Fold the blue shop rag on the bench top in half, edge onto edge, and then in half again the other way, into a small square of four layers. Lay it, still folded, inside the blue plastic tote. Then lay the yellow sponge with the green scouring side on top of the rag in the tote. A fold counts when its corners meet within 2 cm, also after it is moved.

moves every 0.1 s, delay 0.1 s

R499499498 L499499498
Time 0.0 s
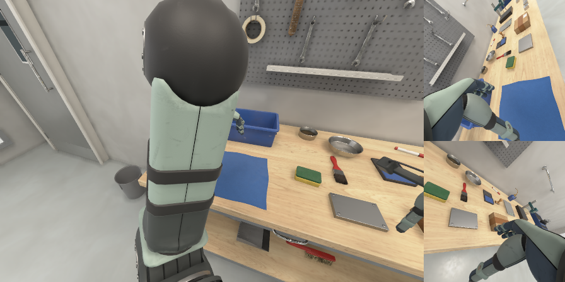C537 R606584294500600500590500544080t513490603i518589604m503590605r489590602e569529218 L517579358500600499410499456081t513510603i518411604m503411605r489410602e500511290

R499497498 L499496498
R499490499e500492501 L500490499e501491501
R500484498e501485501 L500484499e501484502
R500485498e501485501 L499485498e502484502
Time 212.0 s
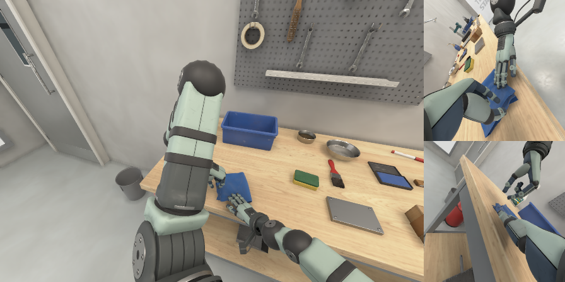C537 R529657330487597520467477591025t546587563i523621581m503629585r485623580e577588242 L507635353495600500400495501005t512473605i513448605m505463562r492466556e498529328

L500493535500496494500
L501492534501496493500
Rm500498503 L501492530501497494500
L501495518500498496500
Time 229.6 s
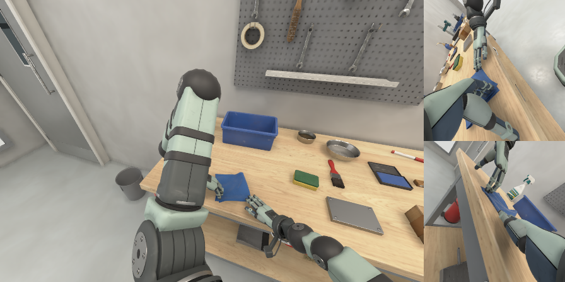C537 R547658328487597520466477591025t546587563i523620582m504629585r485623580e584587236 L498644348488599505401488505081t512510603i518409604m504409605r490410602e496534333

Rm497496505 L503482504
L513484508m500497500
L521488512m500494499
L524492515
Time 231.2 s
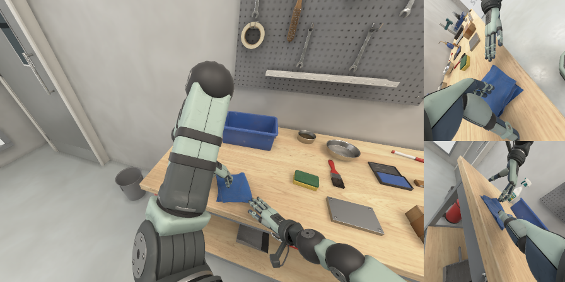C537 R548649319487597520467477592024t546587563i523621581m503627587r485623580e589580229 L508637355486599504401486505081t512510603i518411604m504411605r490410602e502529327

hold
hold
hold
hold
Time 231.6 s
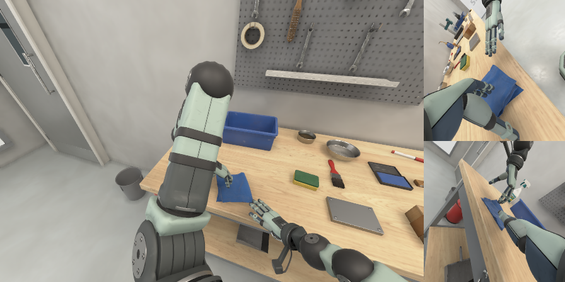C537 R547647317487597519467477592025t546587563i523621581m504628586r485623580e591578227 L508637355486599504401486505081t512510603i518411604m504411605r490410602e502529327

hold
hold
R499500498
hold
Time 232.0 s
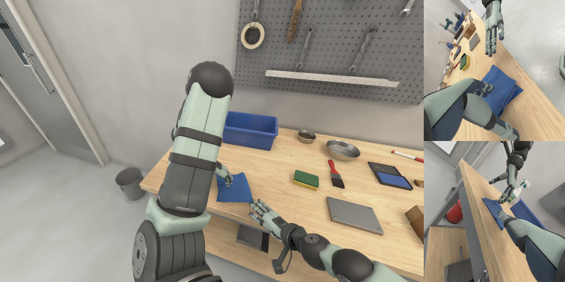C537 R547647317487597519467477592025t546587563i523621581m504628586r485623580e591578227 L508637355486599504401486505081t512510603i518411604m504411605r490410602e502529327

hold
R500499498
hold
Lm500501500
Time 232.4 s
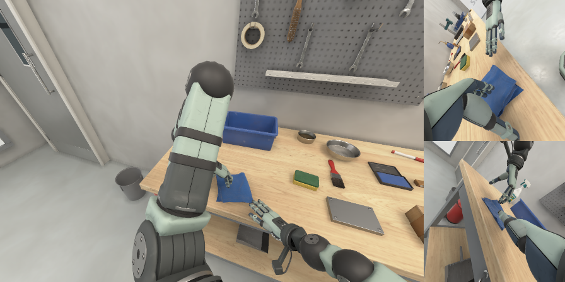C537 R547648317487597519467478592025t546587563i523621581m504628586r485623580e591578227 L508637355486599504401486505081t512510603i518411604m504411605r490410602e502529327

Li499500500m500513500r500506501
Li497500500m500539488r500530497
Li496500500m501547471r501553476
Li496500500m502538460r502548456
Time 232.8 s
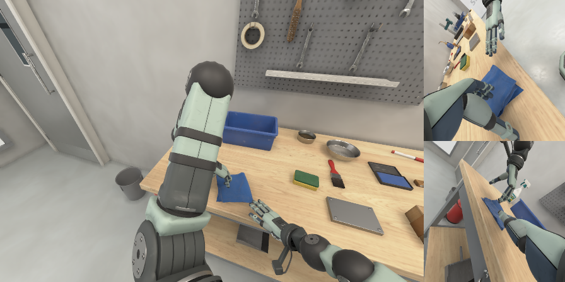C537 R547648317487597519467477592025t546587563i523621581m504628586r485623580e591578227 L508637355486599504401486505074t512510603i516411604m503436601r490428603e502529327

Lm502518468r502528459
hold
hold
Lm500500498r500500496
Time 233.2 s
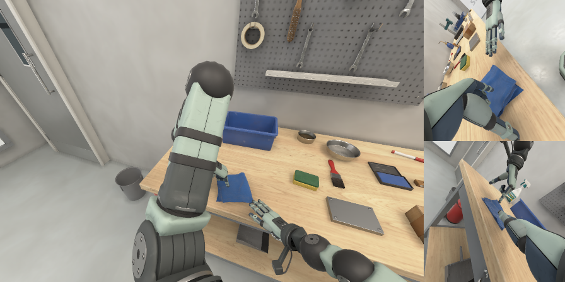C537 R547648317487597519467477592025t546587563i523621581m504628586r485623580e591578227 L508637355486599504401486505060t512510603i513413604m505463564r492467559e502529327

L503501492499499497500t500497501i500503501r500499497
L508505481498497493500t500494501i500507501r500499497
L511508474498495490500t500491501i500510501
L512510472498495488500t500489500i500511500
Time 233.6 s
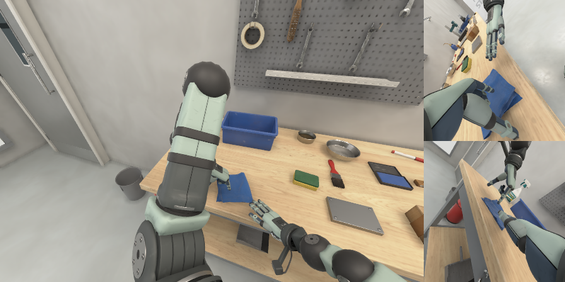C537 R547648317487597519467477592025t546587563i523621581m504628586r485623580e591578227 L511638350493600502400493502053t513506604i513418606m505463563r492466556e500530328

L509507478498496490500t500489500i500510500
L504503489t500489500i500510500
Lt500489500i500511500
Lt500488500i500510500
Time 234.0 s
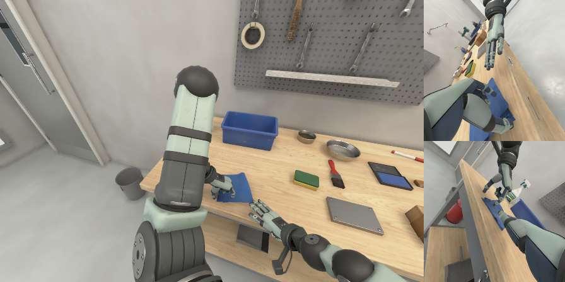C537 R547648317487597519467478592025t546587563i523621581m504628586r485623580e592578227 L515641343504600500400504497034t513493605i513431606m505463563r492466555e495532332

Lt500490500i500510500
Lt500491500i500508500
Lt500491500i500506500
Lt500499500i500505499
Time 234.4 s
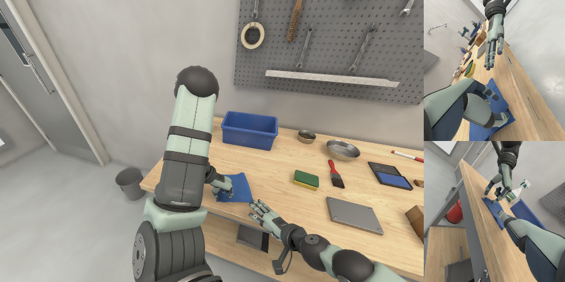C537 R547648317487597519467477592025t546587563i523621581m504628586r485623580e591578227 L514641343504600500400504497017t513482605i513442606m505463563r492466555e495532332

Lt501486496i502518494m500500498r500500499
Lt500499500i500503500m499500500r499500500
Lt500498500i500499501m499500500r500500501
Lt501488496i501508497m500500499r500500499
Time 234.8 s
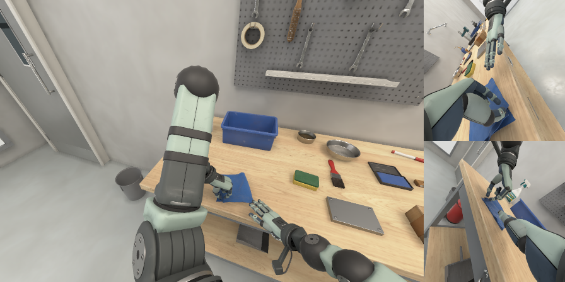C537 R547648317487597519467477592025t546587563i523621581m504628586r485623580e591578227 L514641343504600500400504497004t513474603i514452604m505463562r491466555e495532332

Lt500500501i499496501m501500500r500500501
Li499496501
L500501499501500501500m500500501r500500501
L500507499501500503500
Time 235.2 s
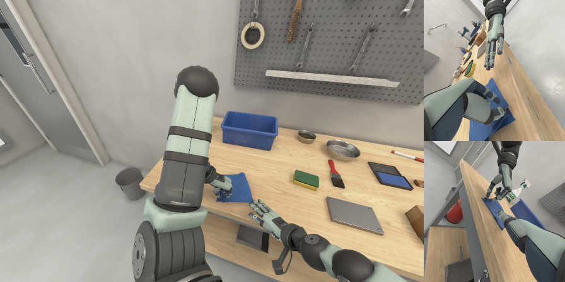C537 R547648317487597519467477592025t546587563i523621581m504628586r485623580e591578227 L514641343504600500400504497005t513473604i513448605m506463562r491466556e495532332

L500511498500500504500
L500511498
L500507499
L499503499
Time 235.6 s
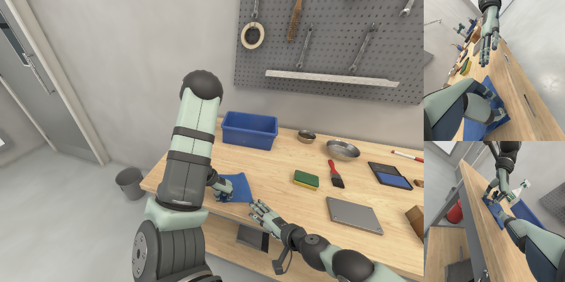C537 R547648317487597519467477592025t546587563i523621581m504628586r485623580e591578227 L514646343500600500400500498007t513475605i513447605m505463562r492466556e497535333

hold
Lt500497500i500502500
L499500499t500497499
Lt500493498i501506498m500500499r500500499
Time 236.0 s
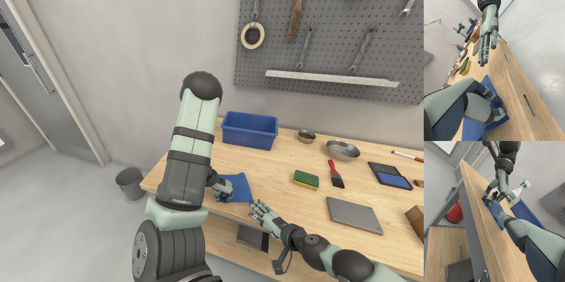C537 R547648317487597519467477592025t546587563i523621581m504628586r485623580e591578227 L515646343500600500400500498006t513474605i513447606m505463562r492466556e497535334

Lt501490497i502510497m500500497r500500497
hold
Li501505499m500500497
Lm500500497r500500498
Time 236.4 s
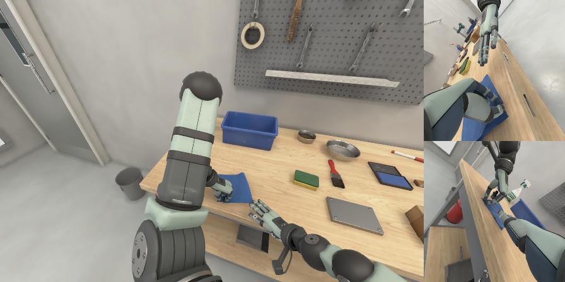C537 R547648317487597519467478592025t546587563i523621581m504628586r485623580e591578227 L514646343500600500400500497000t513467603i514454604m505463560r492466553e497535334

Lr500500498
Lt500495499m500500497r500500498
L500497498i500504499r500500498
L500495499m500500498r500500498
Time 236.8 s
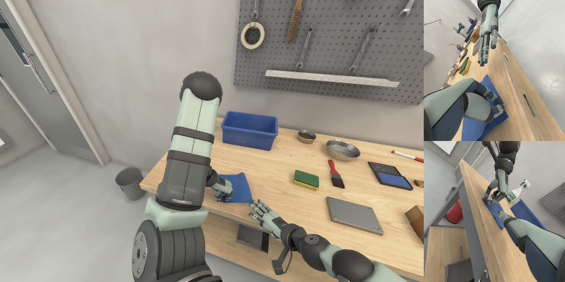C537 R547648317487597519467477592025t546587563i523621581m504628586r485623580e591578227 L514646343500600500400500497000t513467603i514454604m505463557r492466551e497535334

L500494499m500500498r500500498
L500494499t500494498i501505498m500500498r500499498
Lm500500498r500499498
Lm500499498
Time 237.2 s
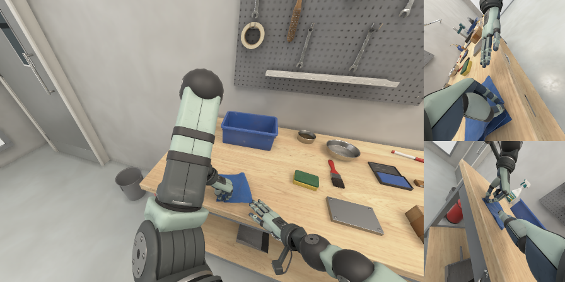C537 R547648317487597519467477592025t546587563i523621581m504628586r485623580e591578227 L515644343500600500400500497000t513467603i514454604m505463554r492466549e498534332

Lr500499499
Lr500499499
hold
L500497498500500494500r500499499
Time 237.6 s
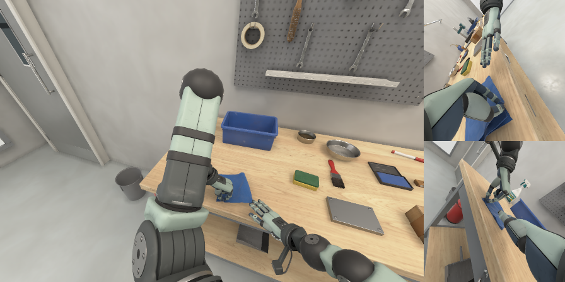C537 R547648317487597519467477592025t546587563i523621581m504628586r485623580e591578227 L515644343500600500400500498000t513467603i514454604m505462553r492465547e498534332

L500495498499500488500
L499495499499500484500
L499495499499501483500
L500495498499501484500
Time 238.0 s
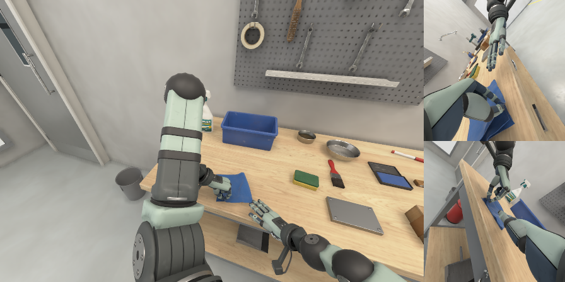C537 R547648317487597519467477592025t546587563i523621581m504628586r485623580e591578227 L515642343519598499402519497000t513467603i514454604m505462553r492464547e488537336

L501495498499500484500
L502495498499500484500
L503496499499501484500
L505496499499501483500
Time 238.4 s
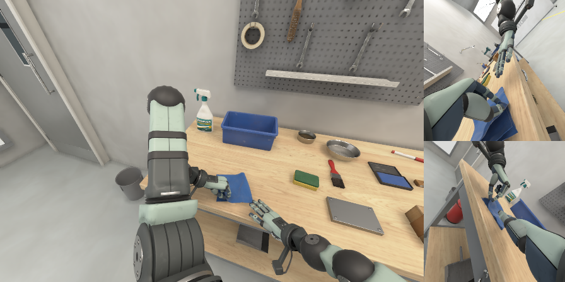C537 R547648317487597519467477592025t546587563i523621581m504628586r485623580e592578227 L517640343542591498409542498000t513466603i514454604m505462553r492464547e475545341

L506495499500501483500
L506495499500500484500
L507496499499500484500
L507496499499501484500
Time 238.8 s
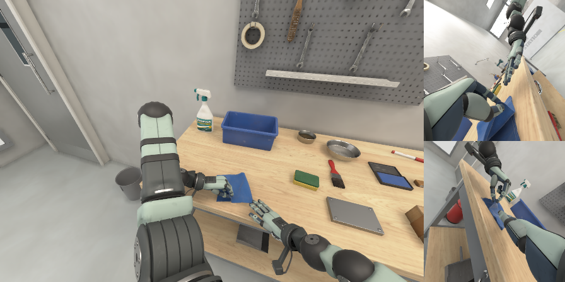C537 R547648317487597519467477592025t546587563i523621581m504628586r485623580e592578226 L521638343563577497422563498000t513466603i514454604m505462553r492464547e466557345

L507496499499501484500e479530501
L505497499500501489500e483522499
L501498498500500496500
L500499498
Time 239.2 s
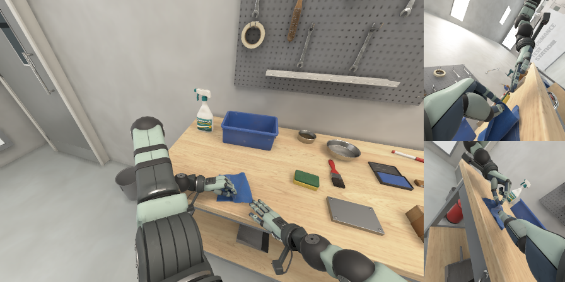C537 R547647317487597519467478592025t546587563i523621581m504628586r485623580e592578226 L524636343577564495436577499000t513466603i514453604m505462553r492464547e458568345

hold
hold
hold
hold
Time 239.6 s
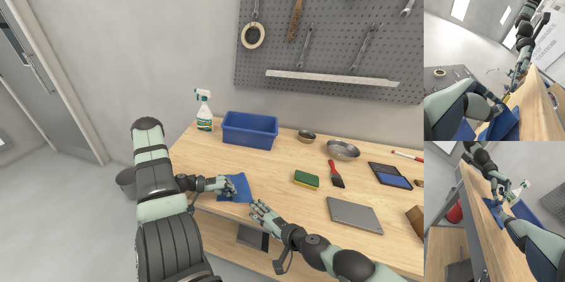C537 R547647317487597519467477592025t546587563i523621581m504628586r485623580e592578226 L523636343576564495436576498000t513466603i514453604m505462553r492464547e458568345

hold
hold
hold
hold
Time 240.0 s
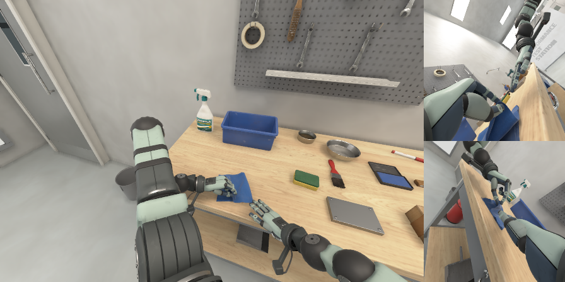C537 R547647317487597519467477592025t546587563i523621581m504628586r485623580e592578226 L523636343576564495436576498000t513466603i514453604m505462553r492464547e458568345

L492500499500500503500
L484502499500501506500
L483503498500501506500e500492498
L484504498500500506500e497494497
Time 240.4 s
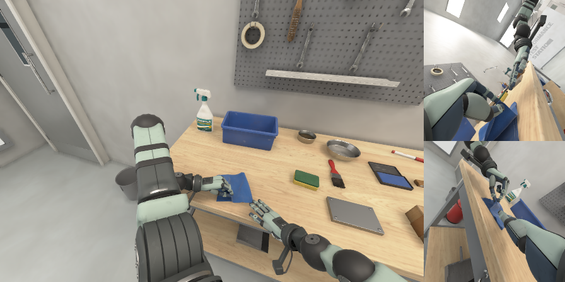C537 R547647317487597519467477592025t546587563i523621581m504628586r485623580e592578226 L519637343573569494431573499000t513466603i514453604m505462553r492464547e458566345

L486504499500500505500
L488505499500500504500
L490505499500500503500
L490505500500501503500
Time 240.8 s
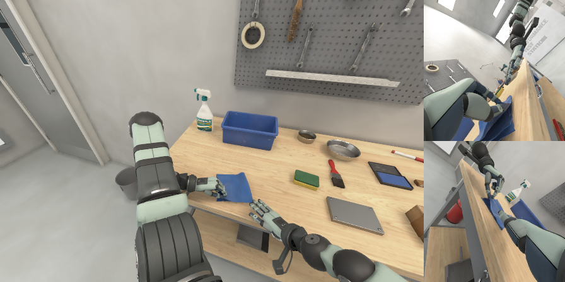C537 R547647317487597519467477592025t546587563i523621581m504628586r485623580e592578226 L513639343568573494426568498000t513466603i514453604m505462553r492464547e458564344

L492504501500504503500
L494502502500505503500
L497501501501503502500t500498499i500503499m500500502r500501502
Lt500504500i500497500m500501506r500502505
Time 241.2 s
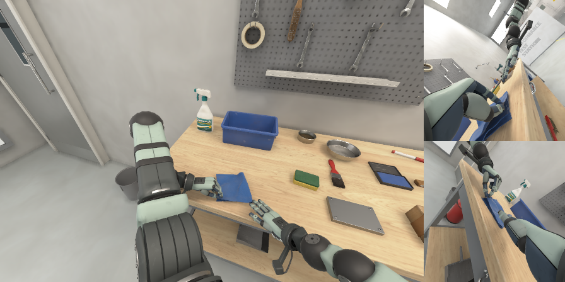C537 R548647317487597519467477592025t546587563i523621581m504628586r485623580e592578226 L510641344564576491424564502000t513466603i514453604m505462553r492464547e458563344

Lt500508501i499493501r500501506
Lt500509501m500501507r500500506
Lt500506501r500501505
L498498499500500501500m500501503
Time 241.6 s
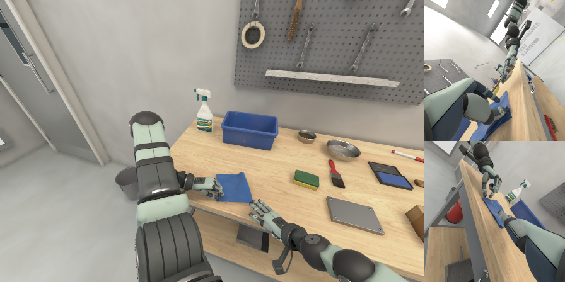C537 R547647317487597519467477592025t546587563i523621581m504628586r485623580e592578226 L510641344564577491423564503006t513473604i513448605m505463560r492465553e458563344

L493497499500500504500t500505500i500495500m500500502
L489496498500500507500
L489494498501500511500
L491492499502500513500
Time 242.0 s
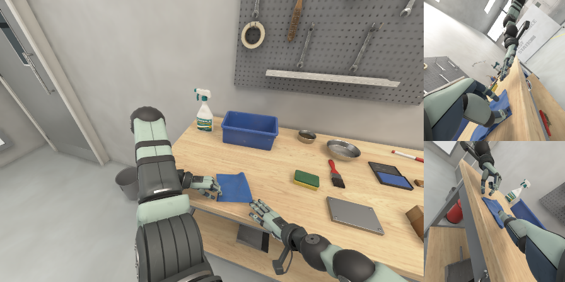C537 R548647317487597519467478592025t546587563i523621581m504628586r485623580e592578226 L507641344558581491419558503012t513478604i513443605m506463562r492466556e460560344

L495490499502499514500e517467490
L497489499502499516500e523465488
L498488498502499516500
L499489498502499515500
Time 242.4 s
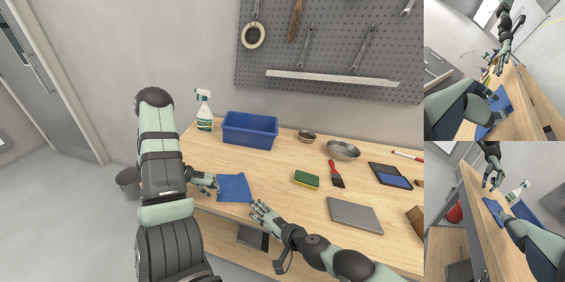C537 R548647317487597519467478592025t546587563i523621581m504628586r485623580e592578226 L504637344538592494408538503014t513479604i513442605m505463563r492466556e469545340

L500493498501500509500
hold
hold
hold
